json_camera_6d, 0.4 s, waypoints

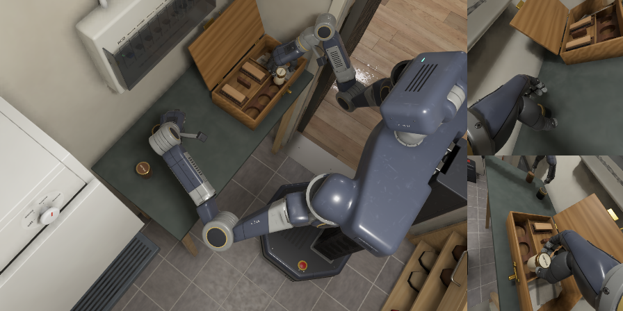R 174 -305 1329, -5 36 93, -98 15 -11, 33, tips 15 21 124, 20 68 126, 5 70 126, -12 63 121, -28 65 109. L -182 -84 1244, -3 32 95, -1 95 -32, 65, tips 15 -7 125, 21 -87 126, 4 -87 125, -12 -88 122, -27 -90 109. Base. Camera 2120, 3 -36 -93
{"right": {"position": [0.174, -0.305, 1.329], "rotation": [0.178, 0.920, -0.349, -0.983, 0.149, -0.107], "gripper": 0.033, "thumb": [0.015, 0.021, 0.124], "index": [0.020, 0.068, 0.126], "middle": [0.005, 0.070, 0.126], "ring": [-0.012, 0.063, 0.121], "little": [-0.028, 0.065, 0.109]}, "left": {"position": [-0.182, -0.084, 1.244], "rotation": [1.000, 0.016, 0.025, -0.007, 0.948, -0.317], "gripper": 0.065, "thumb": [0.015, -0.007, 0.125], "index": [0.021, -0.087, 0.126], "middle": [0.004, -0.087, 0.125], "ring": [-0.012, -0.088, 0.122], "little": [-0.027, -0.090, 0.109]}, "base": [0.000, 0.000, 0.000]}

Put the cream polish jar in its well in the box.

{"right": {"position": [0.165, -0.299, 1.356], "rotation": [0.241, 0.909, -0.340, -0.970, 0.213, -0.118], "gripper": 0.018, "thumb": [0.015, 0.039, 0.120], "index": [0.020, 0.058, 0.123], "middle": [0.004, 0.064, 0.123], "ring": [-0.012, 0.063, 0.121], "little": [-0.028, 0.065, 0.109]}, "left": {"position": [-0.256, -0.027, 1.230], "rotation": [0.981, -0.166, 0.098, 0.189, 0.926, -0.327], "gripper": 0.065, "thumb": [0.015, -0.006, 0.125], "index": [0.021, -0.087, 0.126], "middle": [0.004, -0.087, 0.125], "ring": [-0.012, -0.088, 0.122], "little": [-0.027, -0.090, 0.109]}, "base": [0.000, 0.000, 0.000]}
